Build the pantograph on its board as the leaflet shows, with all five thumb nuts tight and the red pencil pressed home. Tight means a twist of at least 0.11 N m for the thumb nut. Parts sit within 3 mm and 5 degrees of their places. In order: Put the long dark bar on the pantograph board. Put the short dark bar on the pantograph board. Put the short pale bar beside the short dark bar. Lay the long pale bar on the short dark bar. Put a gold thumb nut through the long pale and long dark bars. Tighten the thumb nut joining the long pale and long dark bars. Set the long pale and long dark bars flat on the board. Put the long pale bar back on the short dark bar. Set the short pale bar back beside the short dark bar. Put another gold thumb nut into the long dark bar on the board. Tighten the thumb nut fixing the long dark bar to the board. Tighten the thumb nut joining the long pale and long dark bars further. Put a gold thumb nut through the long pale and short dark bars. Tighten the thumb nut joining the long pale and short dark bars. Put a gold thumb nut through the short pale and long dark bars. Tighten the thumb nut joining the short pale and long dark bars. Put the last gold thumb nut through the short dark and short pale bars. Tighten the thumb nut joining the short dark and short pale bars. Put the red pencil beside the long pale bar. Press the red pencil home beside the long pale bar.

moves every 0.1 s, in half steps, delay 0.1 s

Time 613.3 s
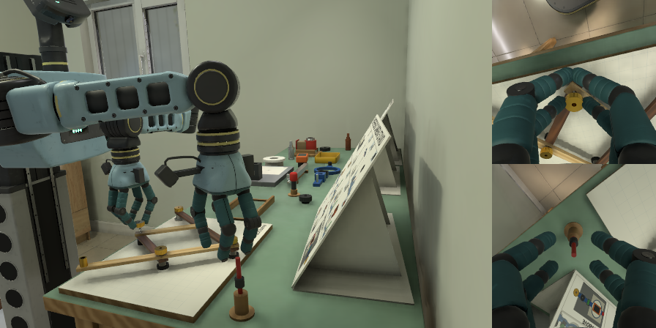C511 R490552373503600500447502585035t519474631i519526631m481526631r481473631e414499382 L433565441501600502560498580000t518504631i519493631m481484631r481517631e451513516

hold
L499504503
L499504503
hold
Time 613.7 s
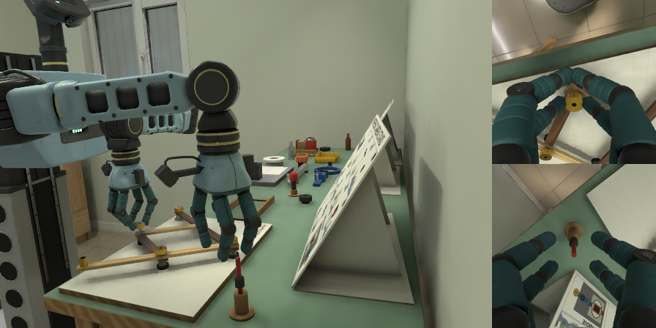C511 R490552373503600500447502585035t519474631i519526631m481526631r481473631e414499382 L433566441501600503560498580000t518504631i519493631m481484631r481517631e451513516

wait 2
L498500501
L498502501
hold
L497502503
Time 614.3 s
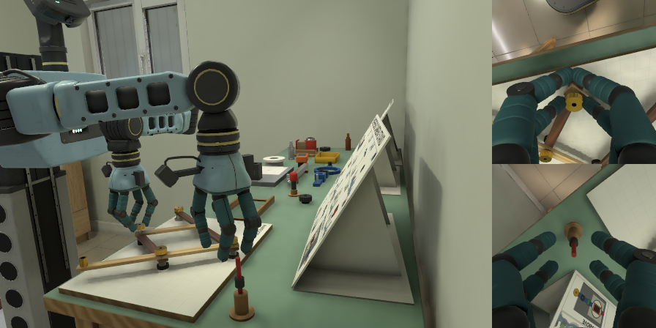C511 R490552373503600500447502585035t519474631i519526631m481526631r481473631e414499382 L433566440501600503560498580000t518504631i519493631m481484631r481517631e451513516

L497502503
hold
hold
hold
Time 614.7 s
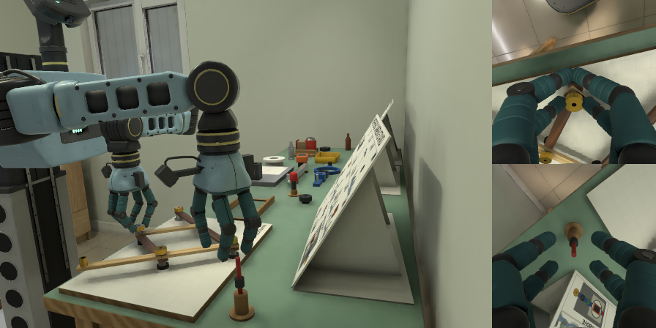C511 R490552373503600500447502585035t519474631i519526631m481526631r481473631e414499382 L433567441501600502560498580000t518504631i519493631m481484631r481517631e451514516

hold
L501500502
L501502502
L501504502
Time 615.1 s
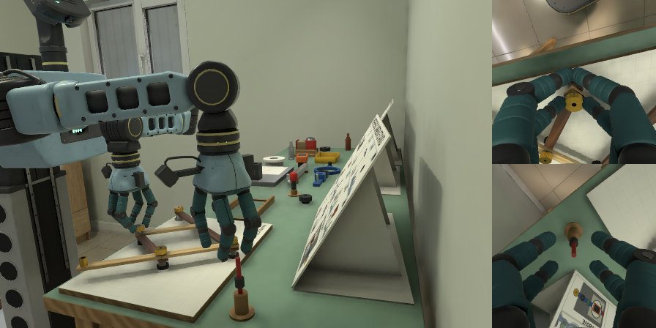C511 R490552373503600500447502585035t519474631i519526631m481526631r481473631e414499382 L433567441501600502560498580000t518504631i519493631m481484631r481517631e451514516

hold
hold
hold
L499500504500516500500
L502500506500534500500
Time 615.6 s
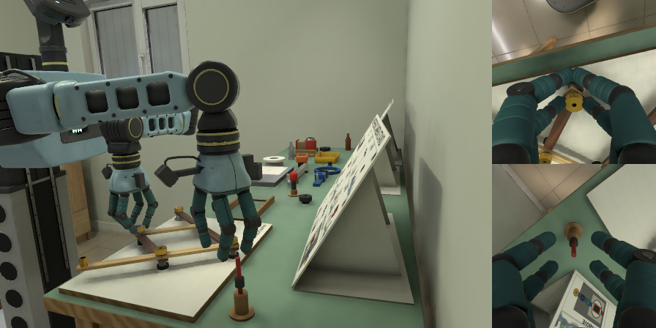C511 R490552373503600500447502585035t519474631i519526631m481526631r481473631e414499382 L433567441501600502560498580000t518504631i519493631m481484631r481517631e451514516

L502502508500546500500
L505502509500550500500
L504502507500550500500
L506500506500550500500
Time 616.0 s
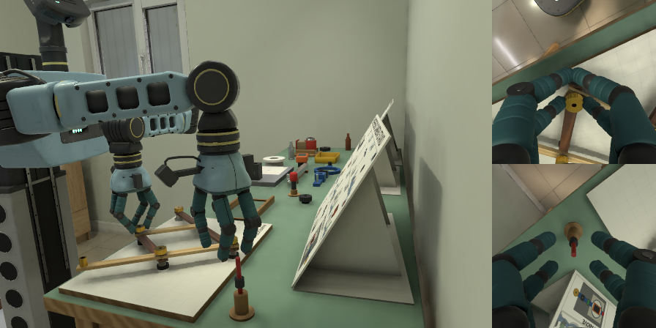C511 R490552373503600500447502585035t519474631i519526631m481526631r481473631e414500382 L433568441501600502578498562000t518504631i519493631m481484631r481517631e452513517

L506500506500550500500
L506500506500550500500
L506500504500550500500
L506500504500550500500
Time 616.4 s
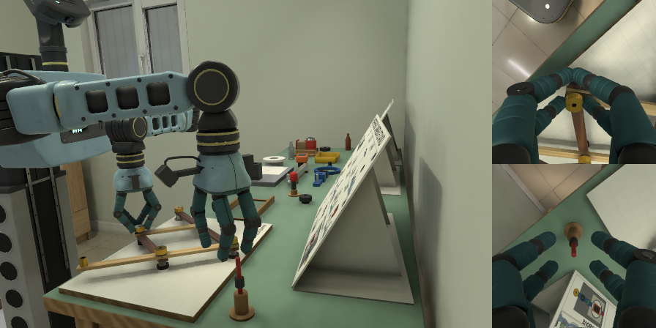C511 R490552373503600500447502585035t519474631i519526631m481526631r481473631e414500382 L434568442502600502593498537000t518504631i519493631m481484631r481517631e452512518

L506500504500550500500
L506500504500550500500
L505500503500550500500
L507500502499550498500
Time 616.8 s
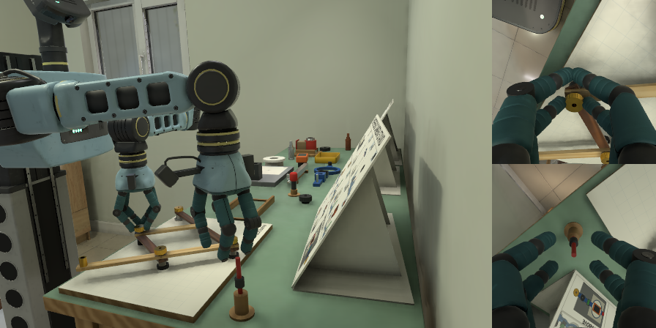C511 R490552373503600500447502585035t519474631i519526631m481526631r481473631e414500382 L435567443502600501600498508000t518504631i519493631m481484631r481517631e453511518

L507502502499550498500
L507502502500550500500
L506502500500548500500
L506500498500548500500
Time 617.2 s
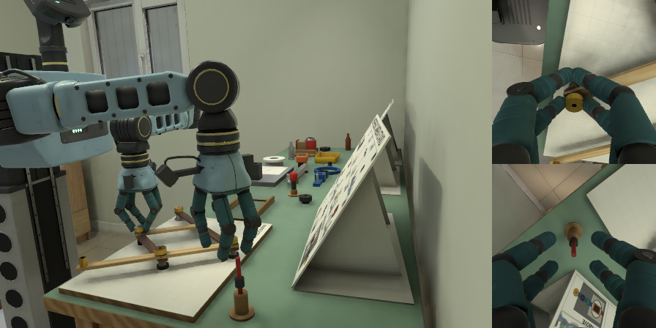C511 R490552373503600500447502585035t519474631i519526631m481526631r481473631e414499382 L436568443502600500598498479000t518504631i519493631m481484631r481517631e453510519

L506500498500550500500
L506500500500550500500
L506500498500550500500
L506502498500550500500
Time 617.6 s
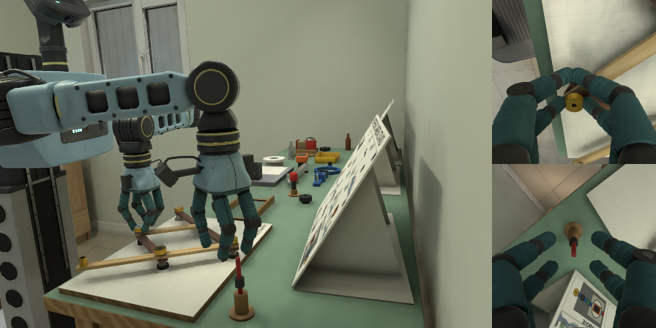C511 R490552373503600500447502585035t519474631i519526631m481526631r481473631e414500382 L437568443502600499587498452000t518504631i519493631m481484631r481517630e453509518

L504502499500550500500
L503502497500550500500
L503502497499548498500
L503502497499546498500
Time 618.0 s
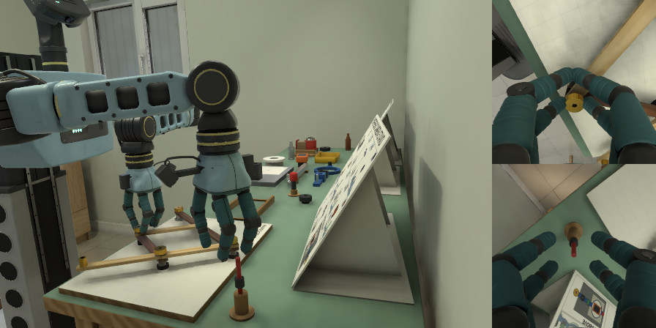C511 R490552373503600500447502585035t519474631i519526631m481526631r481473631e414499382 L438568443502600499570498428000t518504631i519493631m481484631r481517631e453508518

L501502497499534498500
L500502500500518500500
hold
hold
